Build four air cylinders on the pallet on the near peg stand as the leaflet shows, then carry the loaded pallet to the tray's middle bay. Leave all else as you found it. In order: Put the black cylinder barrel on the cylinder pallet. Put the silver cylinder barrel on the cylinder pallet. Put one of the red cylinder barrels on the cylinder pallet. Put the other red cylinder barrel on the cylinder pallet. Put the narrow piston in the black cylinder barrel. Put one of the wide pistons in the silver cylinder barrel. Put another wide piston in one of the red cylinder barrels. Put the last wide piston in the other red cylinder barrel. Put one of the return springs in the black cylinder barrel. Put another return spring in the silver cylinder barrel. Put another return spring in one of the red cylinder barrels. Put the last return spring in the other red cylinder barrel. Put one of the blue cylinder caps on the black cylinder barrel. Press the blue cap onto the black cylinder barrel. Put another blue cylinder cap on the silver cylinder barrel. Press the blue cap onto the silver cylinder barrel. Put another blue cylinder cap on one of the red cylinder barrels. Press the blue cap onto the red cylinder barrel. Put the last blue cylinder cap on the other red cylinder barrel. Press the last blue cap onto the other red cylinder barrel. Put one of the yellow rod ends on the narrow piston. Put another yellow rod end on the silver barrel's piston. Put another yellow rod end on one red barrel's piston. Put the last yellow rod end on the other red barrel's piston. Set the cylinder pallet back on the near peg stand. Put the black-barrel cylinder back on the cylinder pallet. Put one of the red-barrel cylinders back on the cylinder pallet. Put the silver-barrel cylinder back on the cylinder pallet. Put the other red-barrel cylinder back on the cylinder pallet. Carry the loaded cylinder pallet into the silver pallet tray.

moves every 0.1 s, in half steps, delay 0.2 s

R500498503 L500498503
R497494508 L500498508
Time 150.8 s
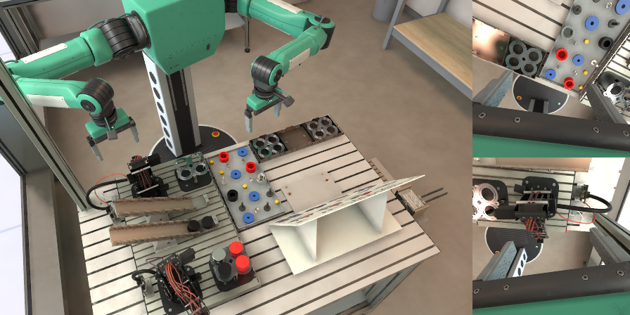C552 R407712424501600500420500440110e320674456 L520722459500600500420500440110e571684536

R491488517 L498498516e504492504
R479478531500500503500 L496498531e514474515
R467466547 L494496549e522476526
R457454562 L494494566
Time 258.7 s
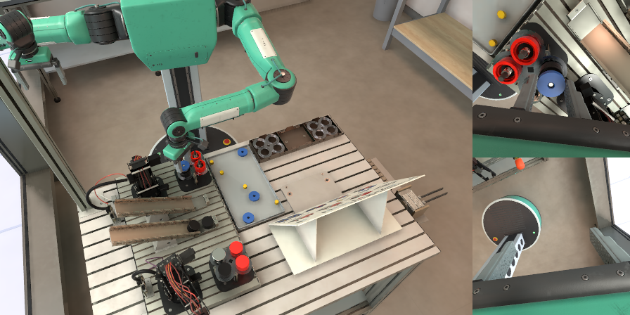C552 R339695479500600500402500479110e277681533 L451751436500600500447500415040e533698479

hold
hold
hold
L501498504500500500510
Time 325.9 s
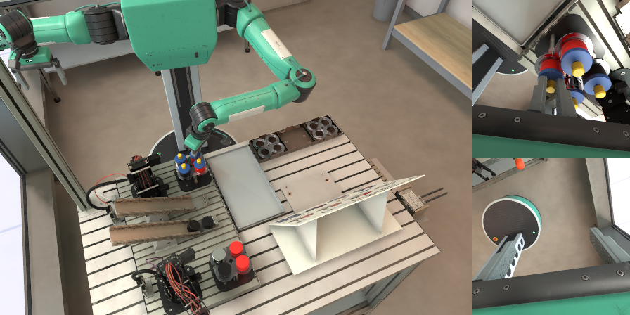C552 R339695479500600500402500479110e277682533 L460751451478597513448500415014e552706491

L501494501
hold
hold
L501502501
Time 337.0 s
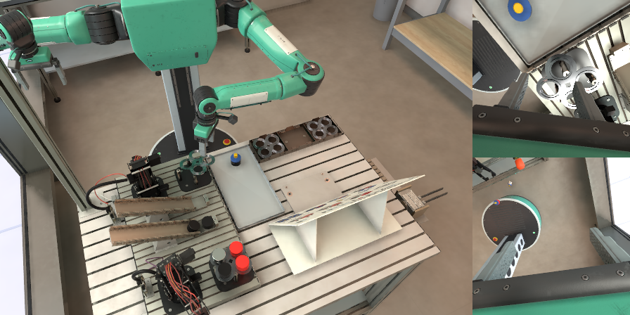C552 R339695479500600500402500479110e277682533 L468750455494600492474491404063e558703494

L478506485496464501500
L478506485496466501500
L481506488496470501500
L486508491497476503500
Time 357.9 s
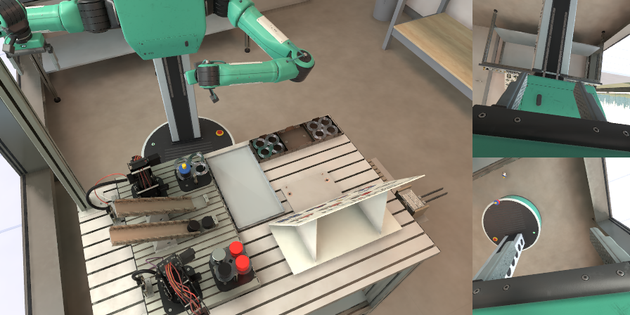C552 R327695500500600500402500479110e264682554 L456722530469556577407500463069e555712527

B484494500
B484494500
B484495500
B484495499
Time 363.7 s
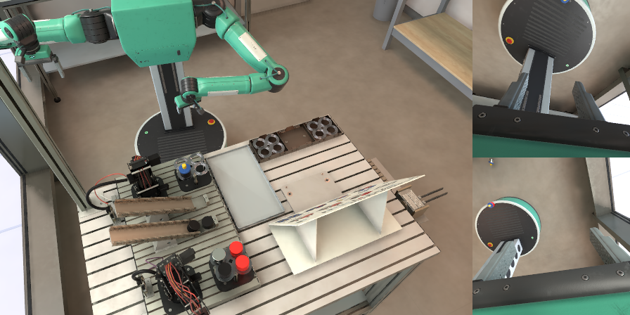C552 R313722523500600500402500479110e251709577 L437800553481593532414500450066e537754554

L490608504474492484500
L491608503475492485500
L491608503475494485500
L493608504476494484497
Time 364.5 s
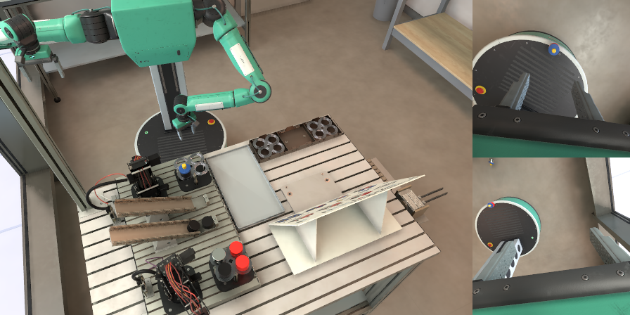C552 R313722522500600500402500479110e251709576 L432848554503600496419500441063e520776560

L494606503478494485500
L494606503479494484500e429532501
L497604503481494485500e423524488
L497598500482496487500e418520486
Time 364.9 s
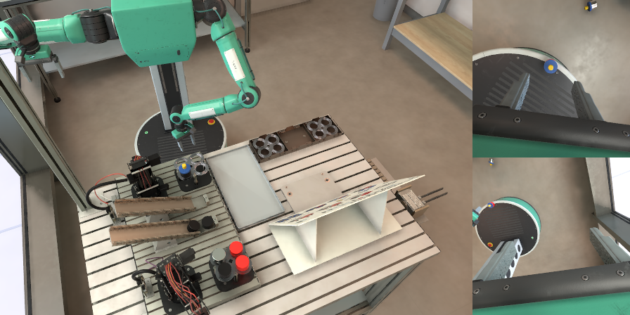C552 R313722523500600500402500479110e251709576 L430872555516597481423500437063e506786563

L500586500485496490500e424516492
L500568500489496491500e435512495
L501544501493498496500e456510500
L501524501496498498500e476506501
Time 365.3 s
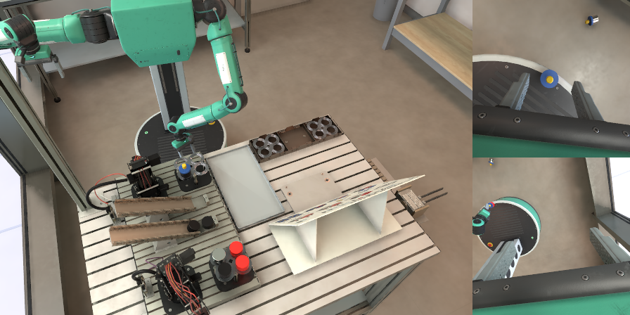C552 R313722522500600500402500479110e251709576 L430892554526592470425500434063e490789561

Le490502501
L500502500500500500500
hold
hold
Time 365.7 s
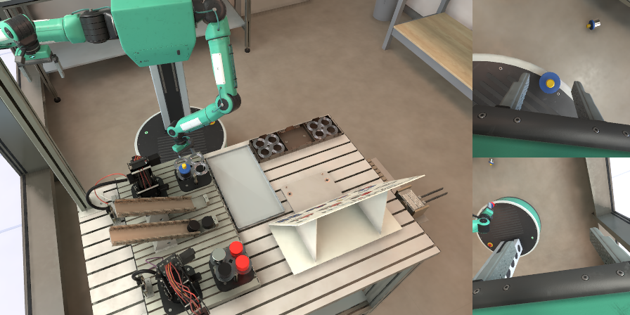C552 R313722522500600500402500479110e251709576 L430897554528591468426500433063e487790561

hold
L501508501
L501520501
L499536501
L499550501
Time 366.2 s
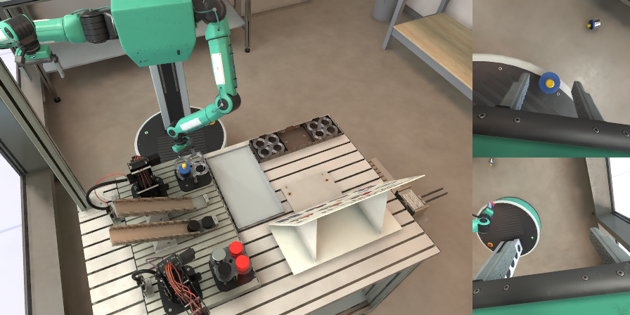C552 R313722522500600500402500479110e251709576 L430898554528591469426500433063e486791562

L499550501
L500544500500500500500
L500530500
L501518501
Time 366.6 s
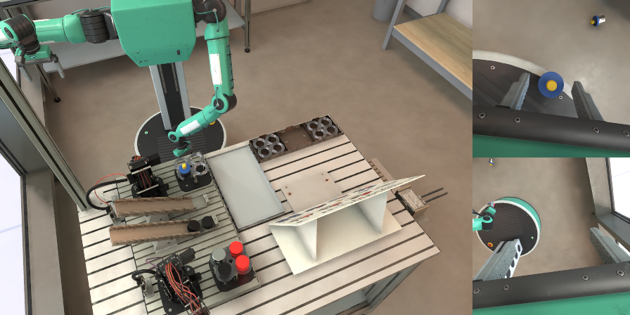C552 R313722523500600500402500479110e251709576 L429909554528591469426500433063e479794566

L499508501
L501504501
hold
hold
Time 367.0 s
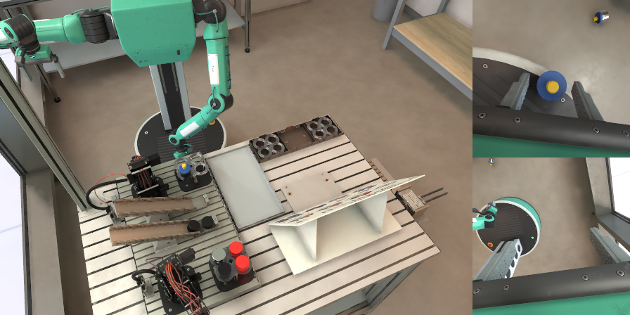C552 R313722522500600500402500479110e251709576 L429912554528591469426500433063e478795568

L500498500500500500465
hold
hold
hold
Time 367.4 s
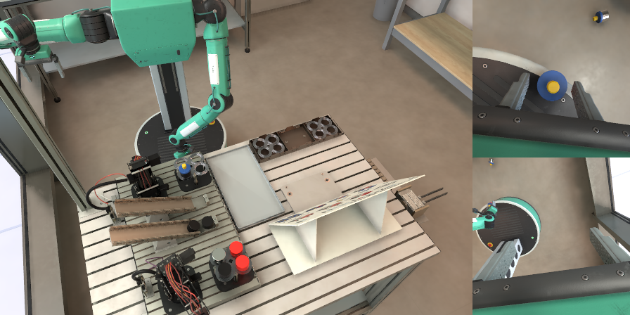C552 R313722522500600500402500479110e251709576 L429913554528591469426500433049e478795568

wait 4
L500500500
hold
hold
L500488500
L500472500e513490479
L501448499
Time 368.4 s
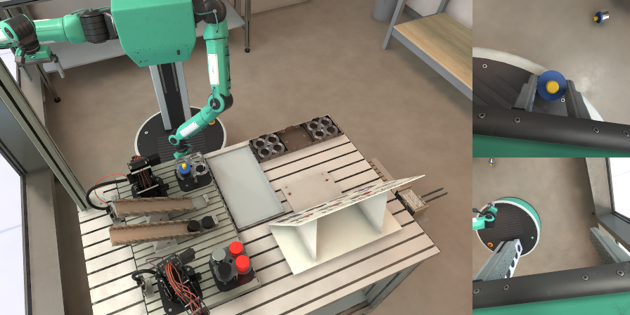C552 R313722522500600500402500479110e251709576 L429912554528591469426500433040e478795567

L500424500
L500404500
L501392499499498499500
L503388497
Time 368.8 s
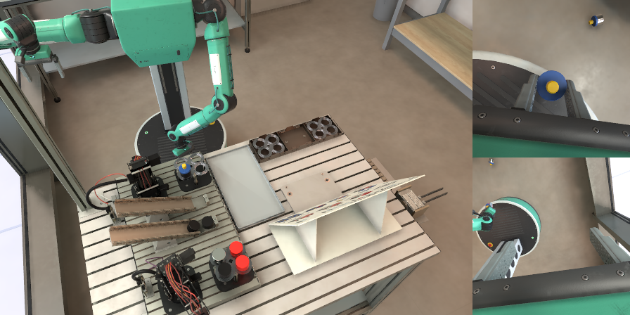C552 R313722522500600500402500479110e251709576 L429900554528591469426500433040e486790560

L502386496500498500500
L503386494500496500500
L503386492
L503386489500496497500
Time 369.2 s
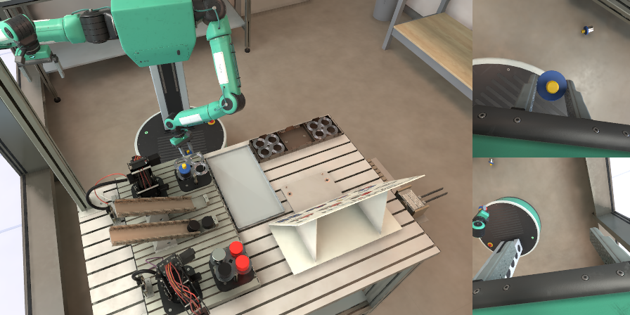C552 R313722522500600500402500479110e251709576 L429875553528591469426499432040e495781551

L505386487
L506388486499496499500e510442449
L505386482e498422433
L506388480500496500500e495418436
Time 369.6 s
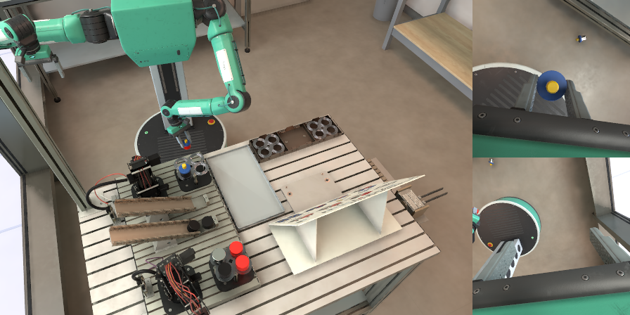C552 R313722522500600500402500479110e251709576 L430851551529591470428500431040e500771542

L506388478501496499500e496414440
L509388475501496499500e495404442
L509388472500494500500e493390443
L509390469500494500500e493380449
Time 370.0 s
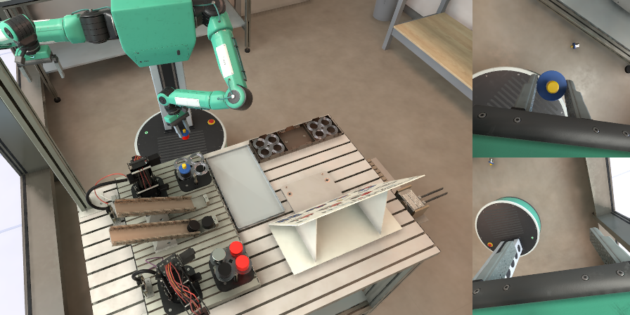C552 R313722522500600500402500479110e251709576 L432827546530591470430500429040e499752529

L509392466499494499500e500382459
L511392462501494499500e509378469
L514394459500494500500e512378481
L515396455500494500500
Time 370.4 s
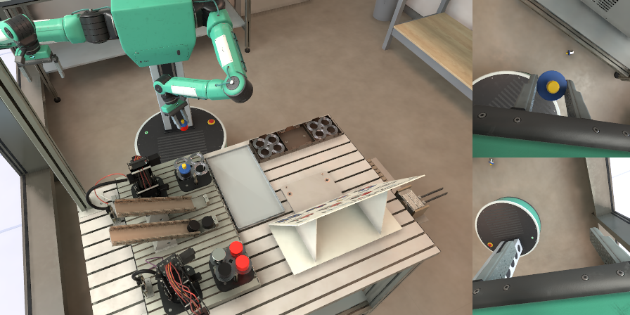C552 R313722522500600500402500479110e251709577 L434804540531591471433500426040e500726520

L516398452500494500500e528396501
L517400448500492500500e525388509
L517402442499492499500e532402514
L520406440500492500500e535426522
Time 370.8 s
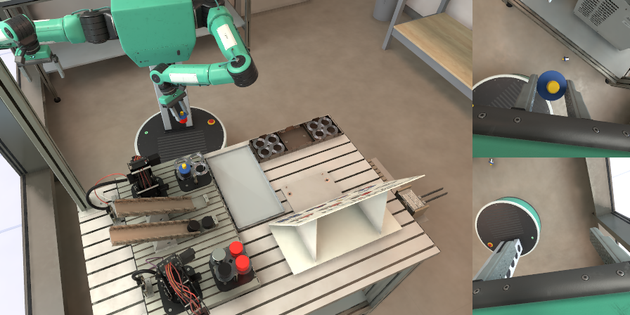C552 R313722522500600500402500479110e251709577 L437782529532591473436500423040e506702520

L520410437500492500500e535440522
L522414433500492500500
L523416429499492499500
L525422424499490499500
